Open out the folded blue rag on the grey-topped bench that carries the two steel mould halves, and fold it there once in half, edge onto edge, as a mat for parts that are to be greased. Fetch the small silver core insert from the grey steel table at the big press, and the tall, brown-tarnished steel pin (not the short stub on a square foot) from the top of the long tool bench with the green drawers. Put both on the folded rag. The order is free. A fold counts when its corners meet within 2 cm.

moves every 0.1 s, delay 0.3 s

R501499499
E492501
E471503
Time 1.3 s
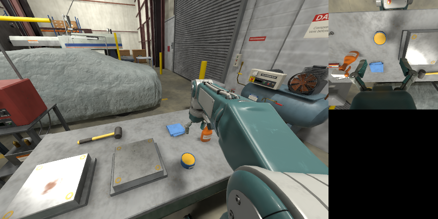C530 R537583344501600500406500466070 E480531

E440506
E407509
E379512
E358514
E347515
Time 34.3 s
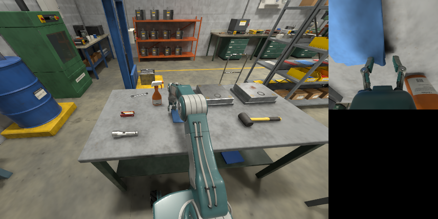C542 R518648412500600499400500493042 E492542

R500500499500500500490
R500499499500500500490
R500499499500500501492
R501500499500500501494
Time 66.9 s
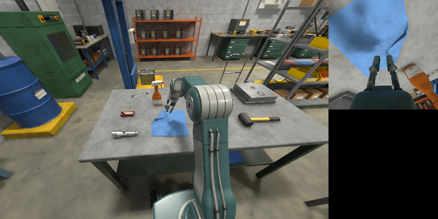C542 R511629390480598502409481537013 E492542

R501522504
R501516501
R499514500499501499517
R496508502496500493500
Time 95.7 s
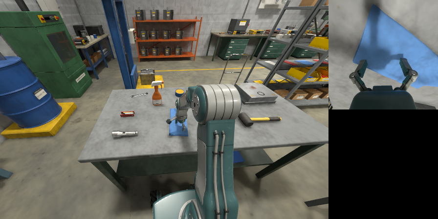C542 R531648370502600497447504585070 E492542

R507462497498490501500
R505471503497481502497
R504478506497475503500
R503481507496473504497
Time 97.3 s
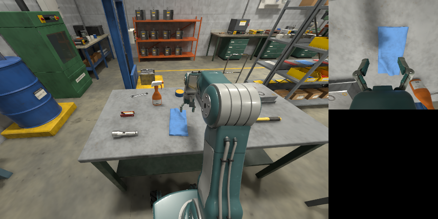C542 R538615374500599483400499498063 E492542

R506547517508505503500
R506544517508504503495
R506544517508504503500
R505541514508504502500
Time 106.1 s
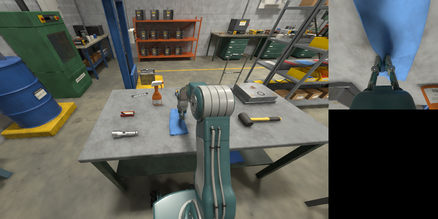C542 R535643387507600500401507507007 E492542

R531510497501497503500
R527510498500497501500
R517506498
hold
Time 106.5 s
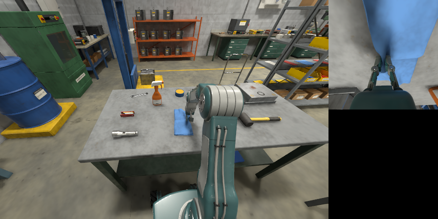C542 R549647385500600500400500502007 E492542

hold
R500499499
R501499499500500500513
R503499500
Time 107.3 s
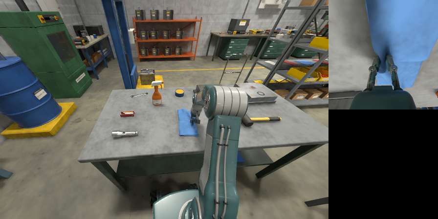C542 R556650385499600500400499500030 E492542

R506496499
R504483499
R501467497500500500505
R498458492498499500500
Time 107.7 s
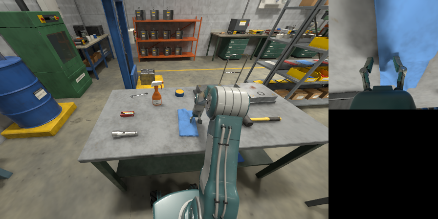C542 R559651385499600500400499500045 E492542

R496457487495499500507
R494457483492499500500
R493457480491499500508
R493457479491499500500
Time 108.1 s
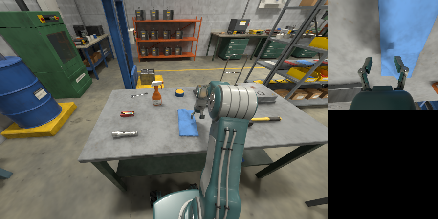C542 R559637383499600498400499500051 E492542

R494459480492499500500
R496474487
R499490495498500500500
R500499499
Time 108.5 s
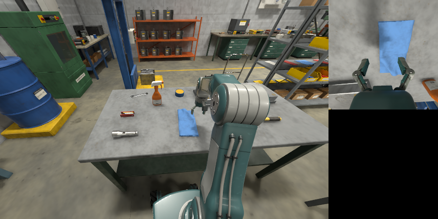C542 R556617374500599485400499498063 E492542

hold
hold
hold
R502517510503501500494
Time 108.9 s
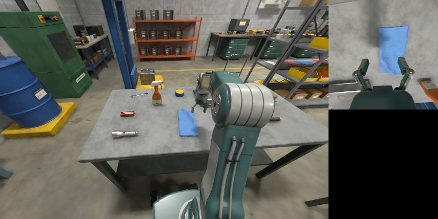C542 R556615373500599483400500498063 E492542

R503536521506503500489
R504545525508503501500
R504543524509503501490
R504543523509504500500
R504541522508503500500
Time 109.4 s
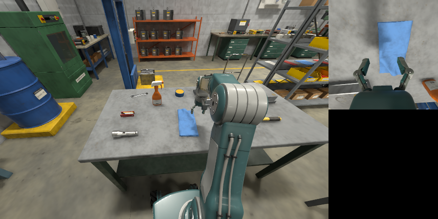C542 R556625379499599488400499501053 E492542

R503532514505502500500
R501521506
R500516501
R500514499501500500489
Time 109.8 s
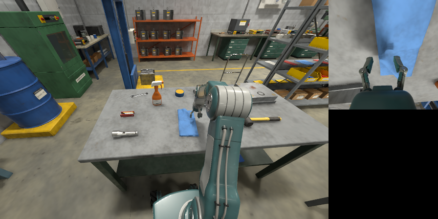C542 R558644389498600499400498505047 E492542

R498508499
R495500499500500501483
R494497499500500500500
R495497500500500499490
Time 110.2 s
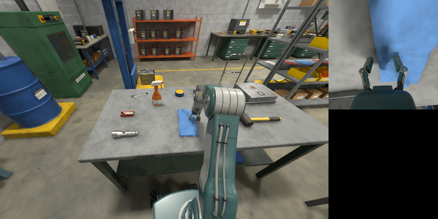C542 R558650390498600500400498505045 E492542

R495498500
R496498499500500498490
R496498499500500497491
R496498499500500497494
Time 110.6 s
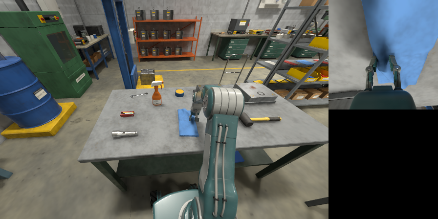C542 R555650390499600500400499505019 E492542

R497498499500500500500
R498498499501500503500
hold
R499499499
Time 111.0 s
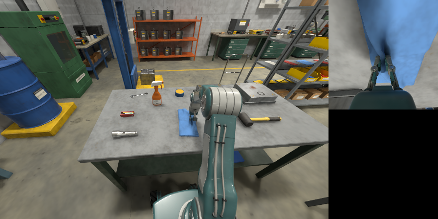C542 R554650390502600500400502505006 E492542

hold
hold
hold
hold
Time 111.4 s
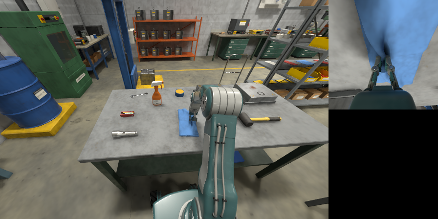C542 R553650390500600500400499505006 E492542

hold
R496492500499500488500
R491486500498500475500
R487483500498499470500
R486484500499499469490
R482485500499500469500
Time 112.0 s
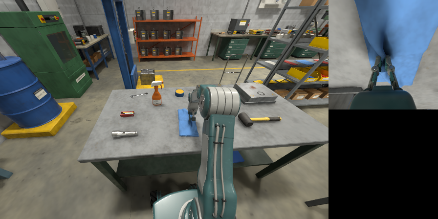C542 R552649390511599499401511505006 E492542

R475485501499500468500
R468488501498500468500
R462490501498500470500
R456494502499500477500
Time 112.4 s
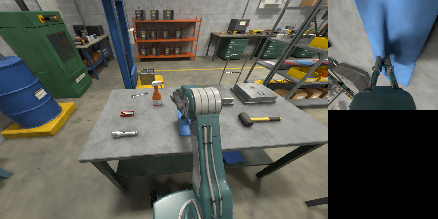C542 R545642390553585497415553504004 E492542

R451498502500500485500
R449503502500500492500
R448507502
R449512502500500503500
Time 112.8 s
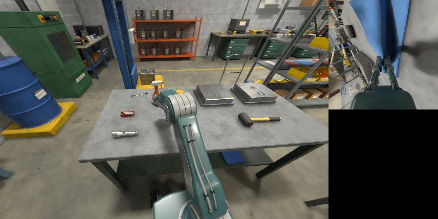C542 R528639391580559496441581503004 E492542

R453515501500500508500
R471510500500500507500
hold
hold
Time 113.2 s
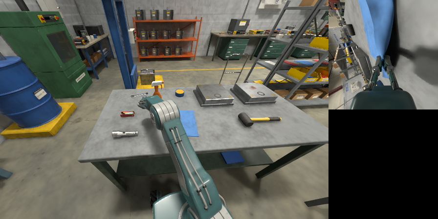C542 R505643392581558496442581503004 E492542

hold
hold
R501498500
hold
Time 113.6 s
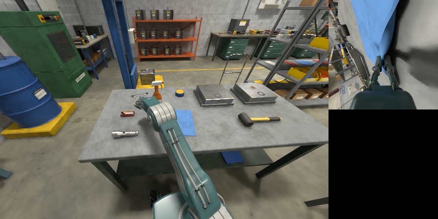C542 R500645393578562496438579503004 E492542

hold
R501498499500500500528
R500497499
R499497499
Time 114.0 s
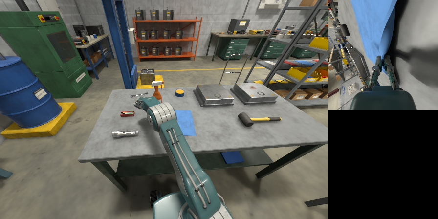C542 R500645393578562496438579503004 E492542

R497493499501500502500
R492476499501500508500
R490458498501500516507
R502451493498500520500
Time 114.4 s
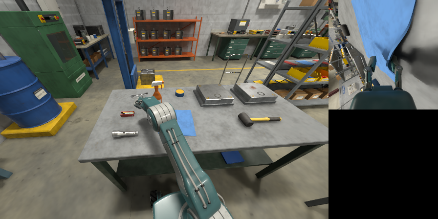C542 R500645393578562496438578503032 E492542

R518454487495500521508
R529459483494500521500
R535462480494500521510
R537464479494500520500
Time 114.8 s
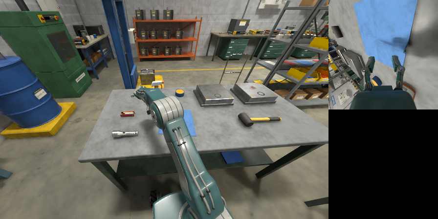C542 R499629391562578495422562502041 E492542

R537463479493499520510
R536463480493499520500
R536463480493500520510
R537464480493500520500
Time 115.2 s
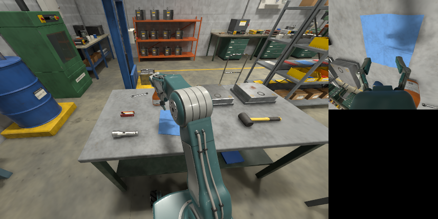C542 R515611381532594487405532496060 E492542

R534467481493499518500
R522478488496499511500
R508491495
hold
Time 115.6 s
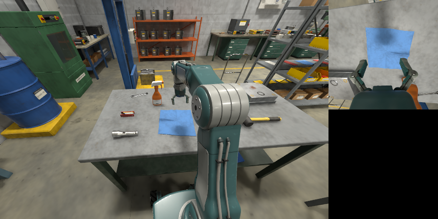C542 R528598374507597479400506493070 E492542

hold
R488516505502501499496
R477532510504502499492
R471539512505503499500
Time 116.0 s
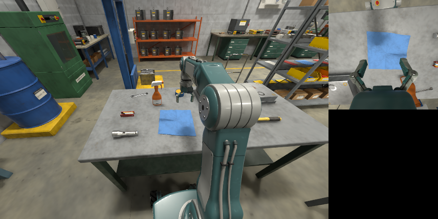C542 R531595372501597476400500493070 E492542

R471537512506503499497
R471537512506502499500
R472538512506502499496
R472538512506502499500
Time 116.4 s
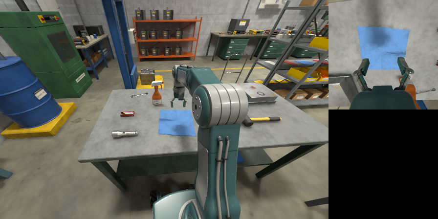C542 R522608377502598481400501496061 E492542

R472537513506502499496
R472537513506502499500
R472538512506503499496
R473538512507503500500
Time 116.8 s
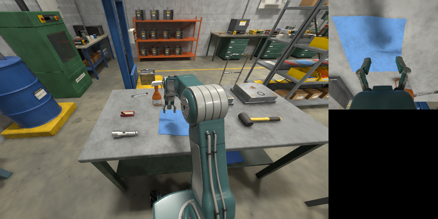C542 R509625382504599489400504499053 E492542

R476536511506502500500
R485528507504501500500
R494520502
R499515500501500500500
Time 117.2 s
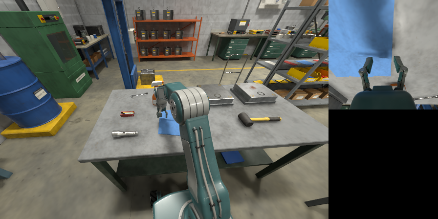C542 R496644389505600498400505503047 E492542

R501513499500500500489
R504507499500500499500
R506500499500500499482
R506497499
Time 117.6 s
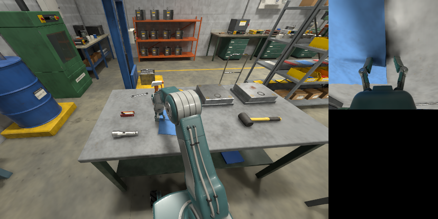C542 R494651390506600500400506504047 E492542

R506498499500500500491
R506498499
R506497499500500501490
R506498499
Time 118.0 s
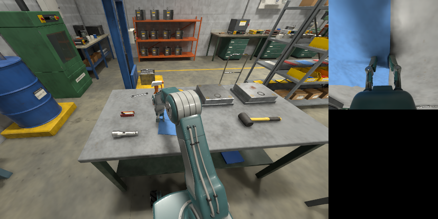C542 R497652389507600499400507504022 E492542

R505498499500500501493
R504498499501500504500
R504498499501500506500
R503498500500500505500
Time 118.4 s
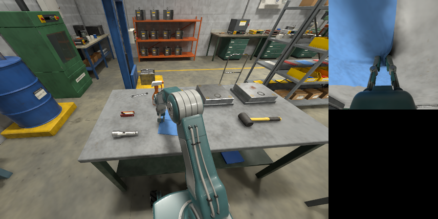C542 R498652389506600499400506504010 E492542

R502499500500500502500
R502499499500500500490
hold
hold
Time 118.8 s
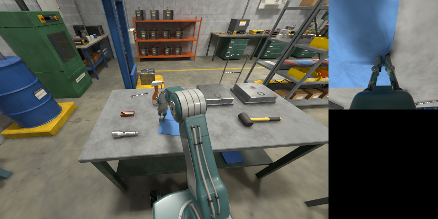C542 R499651389499600500400499503006 E492542

hold
hold
R514483499501500512500
R529468498501500524500
R543468499502501530500
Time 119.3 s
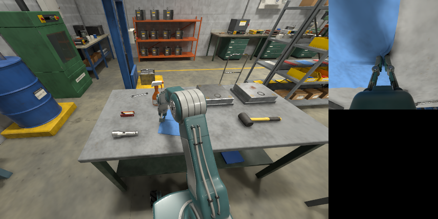C542 R499651389500600500400500503004 E492542

R548480498501500530500
R553489498501500528500
R554495497501500526500
R554501497501500525500
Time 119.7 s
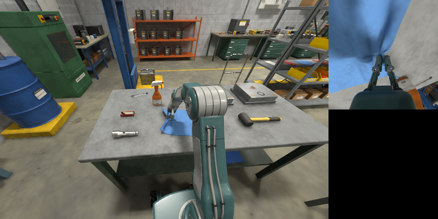C542 R512642389468595501405468504004 E492542

R554505498501500523500
R553511497501500520500
R548513497501500517500
R530509498501500510500
